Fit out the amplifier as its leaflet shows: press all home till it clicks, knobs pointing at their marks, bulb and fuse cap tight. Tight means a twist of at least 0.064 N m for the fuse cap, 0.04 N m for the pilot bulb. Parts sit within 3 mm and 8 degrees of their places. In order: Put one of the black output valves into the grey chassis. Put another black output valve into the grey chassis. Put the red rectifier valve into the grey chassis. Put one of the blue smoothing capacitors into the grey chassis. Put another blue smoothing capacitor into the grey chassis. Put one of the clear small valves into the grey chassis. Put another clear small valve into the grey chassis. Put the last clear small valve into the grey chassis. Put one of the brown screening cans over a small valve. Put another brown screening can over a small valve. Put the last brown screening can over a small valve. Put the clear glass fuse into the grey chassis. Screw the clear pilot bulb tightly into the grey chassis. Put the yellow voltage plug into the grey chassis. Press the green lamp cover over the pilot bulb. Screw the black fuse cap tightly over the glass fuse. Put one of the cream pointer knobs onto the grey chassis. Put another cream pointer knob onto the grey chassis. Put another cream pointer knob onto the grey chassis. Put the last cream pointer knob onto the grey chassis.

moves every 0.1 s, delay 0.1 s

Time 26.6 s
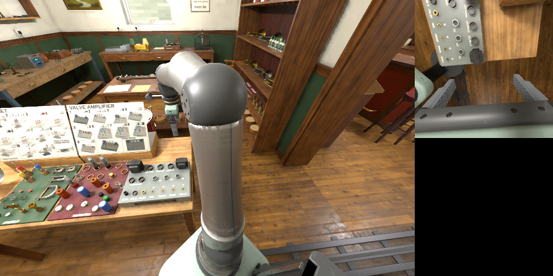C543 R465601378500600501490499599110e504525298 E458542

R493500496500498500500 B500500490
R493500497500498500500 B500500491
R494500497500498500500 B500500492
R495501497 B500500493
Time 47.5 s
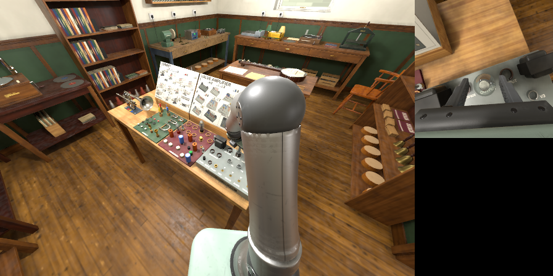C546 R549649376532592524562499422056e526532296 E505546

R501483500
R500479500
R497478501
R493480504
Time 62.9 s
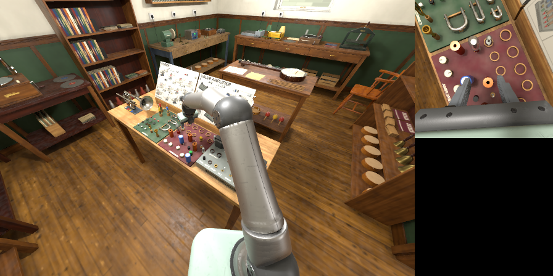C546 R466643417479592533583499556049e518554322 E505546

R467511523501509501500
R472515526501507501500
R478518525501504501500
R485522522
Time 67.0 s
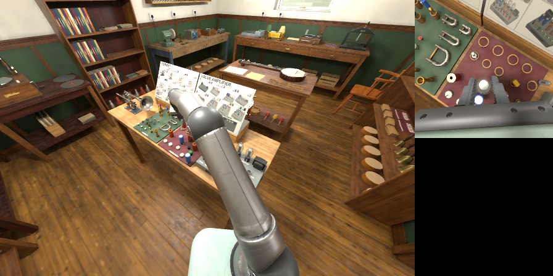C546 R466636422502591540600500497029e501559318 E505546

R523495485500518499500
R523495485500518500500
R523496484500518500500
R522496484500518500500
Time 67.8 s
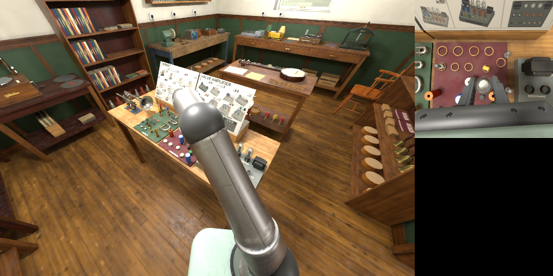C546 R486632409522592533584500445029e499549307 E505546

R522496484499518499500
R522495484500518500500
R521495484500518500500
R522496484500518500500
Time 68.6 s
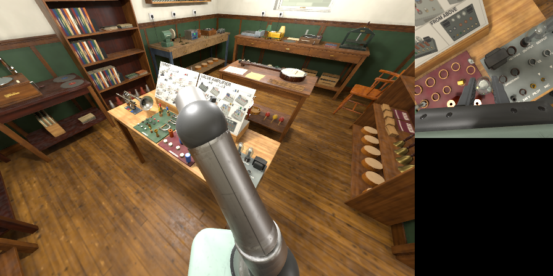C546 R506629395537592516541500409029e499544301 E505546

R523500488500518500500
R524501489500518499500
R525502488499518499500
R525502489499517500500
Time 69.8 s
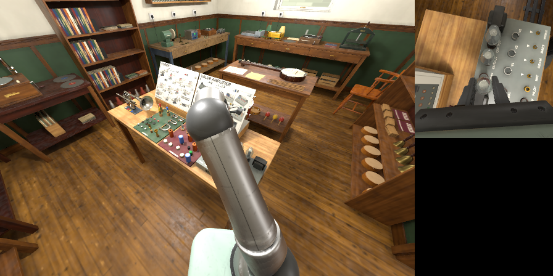C546 R536636382538591486466499406029e503547307 E505546

R503521501500502500500
R501516501
R500510500
R499506500
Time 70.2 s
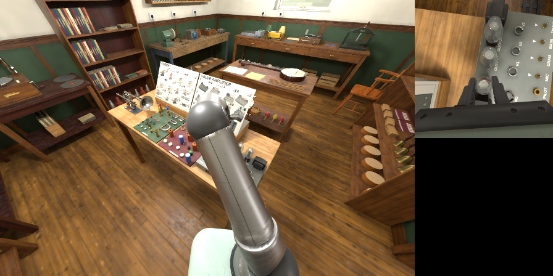C546 R538645382537591484461499408029e502551311 E505546

hold
hold
hold
R500500500
hold
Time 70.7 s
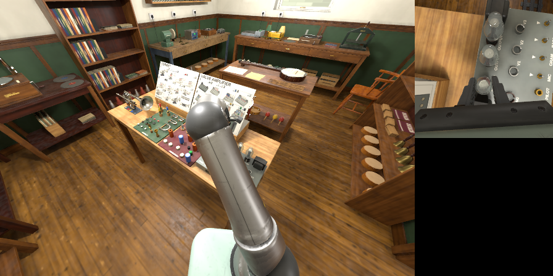C546 R538647382537591484461499408029e502552312 E505546

R500501500
R499502500
R499503500
R499504500
R500504500
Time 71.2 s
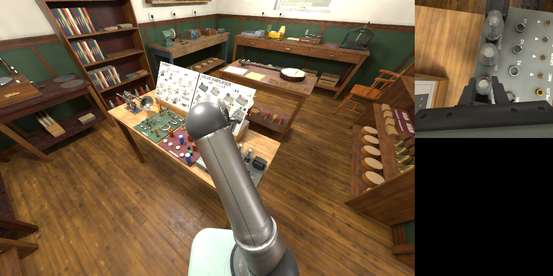C546 R537648382537591484462499408029e502552312 E505546

R500504500
R500505500
R499506500
R500507499
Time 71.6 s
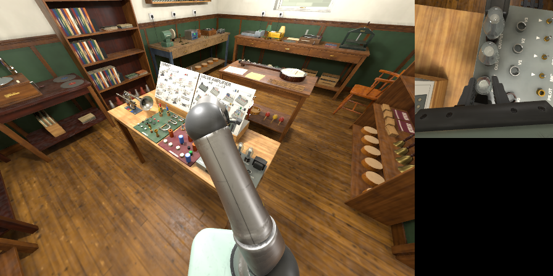C546 R537649382537591484461500408029e501553313 E505546

R500507499
R500508499500500501500
R500510499
R501510499
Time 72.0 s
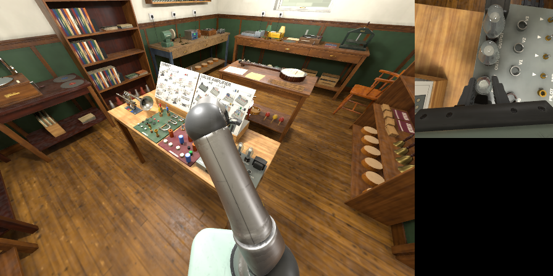C546 R537651382537592484462500408029e501553313 E505546

R501508499
hold
R500509499
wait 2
R500508499
R500507500
R500506500
R499504500
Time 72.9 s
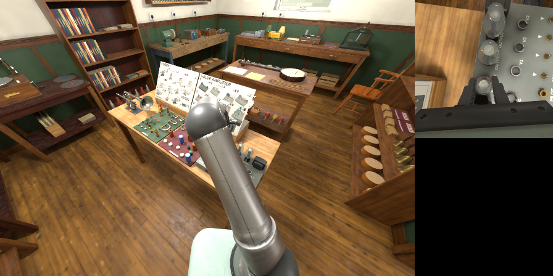C546 R537651382537592484462500408029e501554313 E505546

R499503500
R499501501
hold
R499500501
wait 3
R498499500
hold
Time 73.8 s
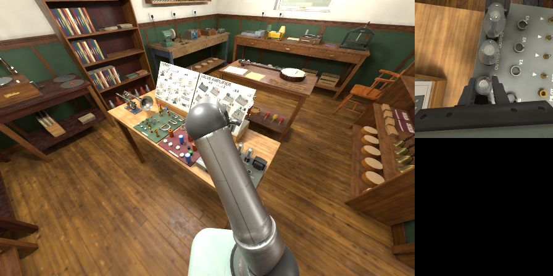C546 R537651382537591484462499408029e501554313 E505546

hold
R499498500
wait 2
R499498500500500500518
hold
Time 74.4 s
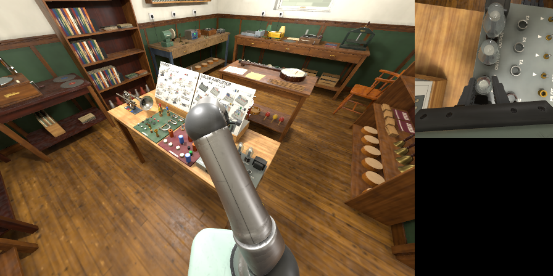C546 R537651382537591484462500408029e501553313 E505546

hold
hold
R500499500
R500496500
R500491501
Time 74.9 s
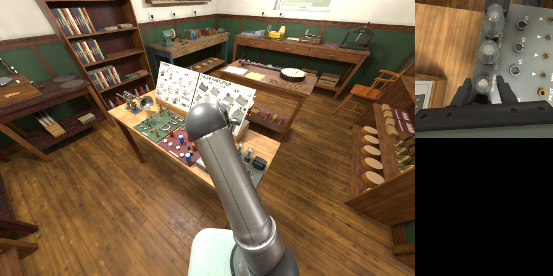C546 R537650382537591484462500408047e501553313 E505546

R500485501
R499480500
R499477499500499500500
R498478500500498501500
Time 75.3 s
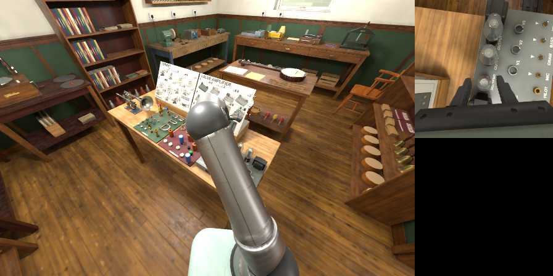C546 R537644382537591484461500408047e502551311 E505546

R497482501500495501500
R494488503499491501500
R490493504499488501500
R487497506500485501500
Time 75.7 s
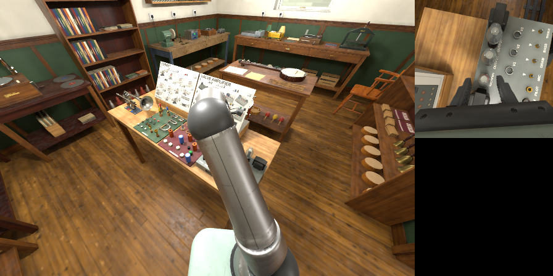C546 R535636383537592487469499405047e504547307 E505546

R486500505500484502500
R486501505499483502500
R487501506499482502500
R487501506500483502500
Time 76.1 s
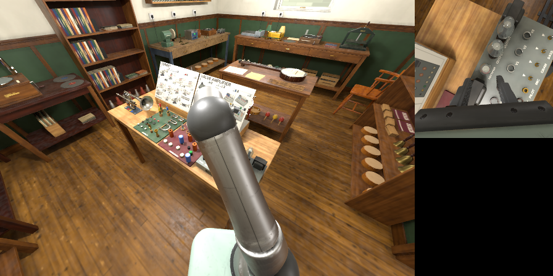C546 R529635385537593495493497400047e504545305 E505546

R487501505500483502500
R485501505499483502500
R485500505499483502500
R486500506500482502500
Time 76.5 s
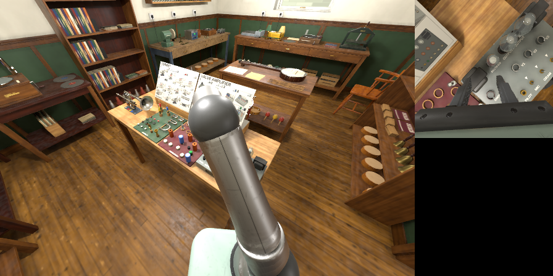C546 R523636388534594504520497402047e505543303 E505546

R486501506500482502500
R485501505499483502500
R485501505499483502500
R485500505500483502500
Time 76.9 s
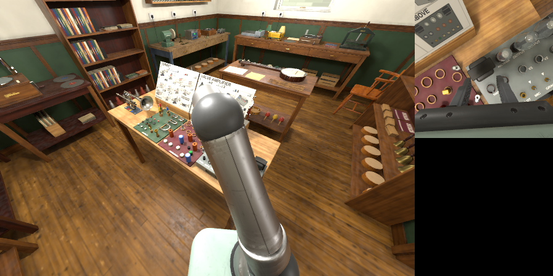C546 R517636390529595512546497411047e507541301 E505546

R485501505500483502500
R485501505499483502500
R485500505499483502500
R484500504499482502500
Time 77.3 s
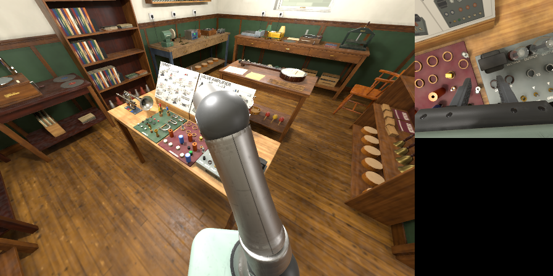C546 R510636392523596518568497426047e509540301 E505546

R484501504499482502500
R483503505499483502500
R483505505499483501500
R482506506499483501500
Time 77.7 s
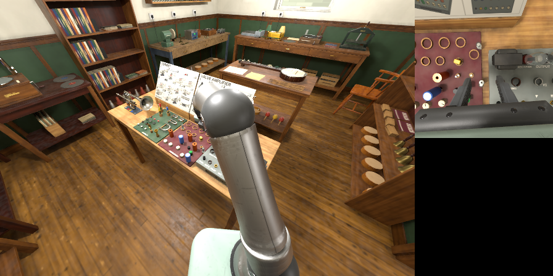C546 R502637395515597521585499447047e511540302 E505546

R482506506499483500500
R482506506499483500500
R482507506498482500500
R483508506498482500500
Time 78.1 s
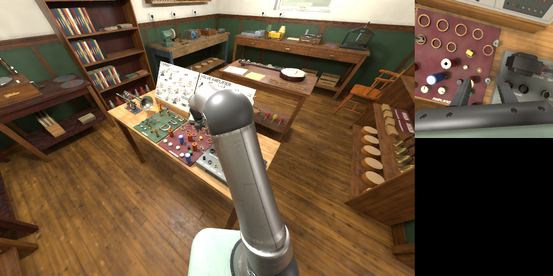C546 R494639397509597523596498472047e512542306 E505546

R482507506499483500500
R481507505499483500500
R481507505498483500500
R482507506498483500500
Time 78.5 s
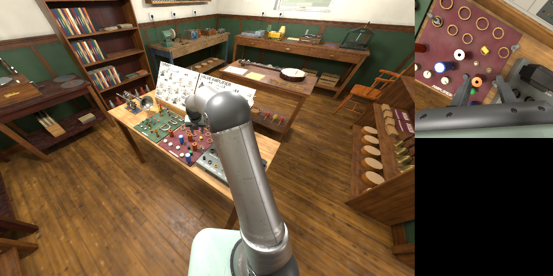C546 R486643400503598522600497499047e512545310 E505546

R482506506499483500500
R482506506499483500500
R482506506499482500500
R482507506498482499500
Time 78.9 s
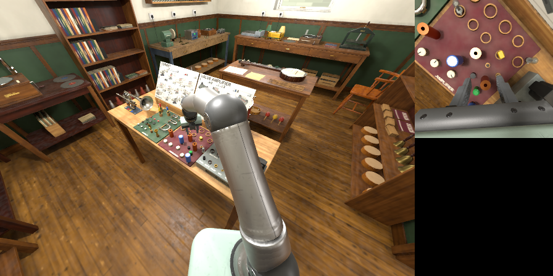C546 R478646402498598520597497525047e512549315 E505546

R482507505498483499500
R482508505499483500500
R483508505499483500500
R483508506498483500500
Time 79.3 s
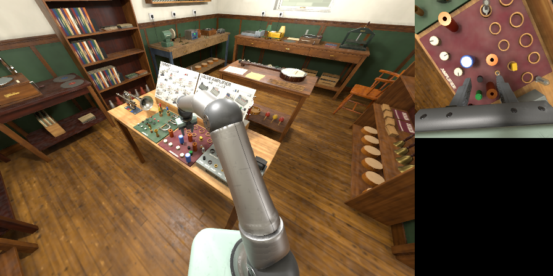C546 R470649404494599516586497551047e512555321 E505546

R482508506498482500500
R483507505499483500500
R484508504499485500500
R488510504499488500500
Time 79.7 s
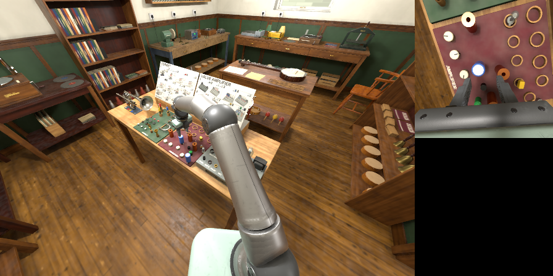C546 R462652407491599511570498572047e510563326 E505546

R492514503499492500500
R495516501500496500500
R498518500
R500518500
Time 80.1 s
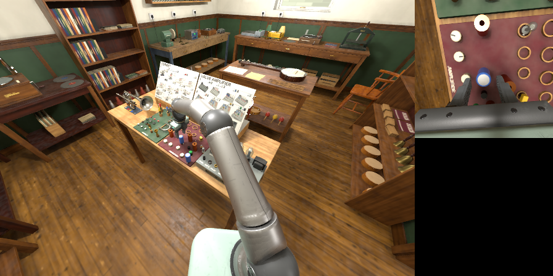C546 R458658408490599509560499580047e509570330 E505546

R500516501
R500513500
R500508500
R500504500
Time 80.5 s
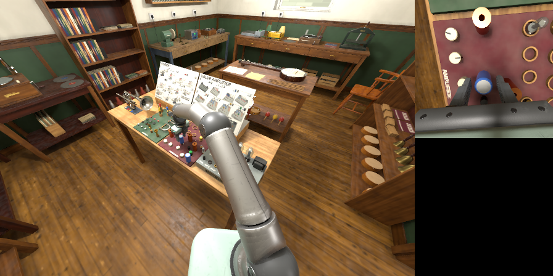C546 R458665408490599509560499580047e508572331 E505546

hold
R500500500500499500500
hold
hold
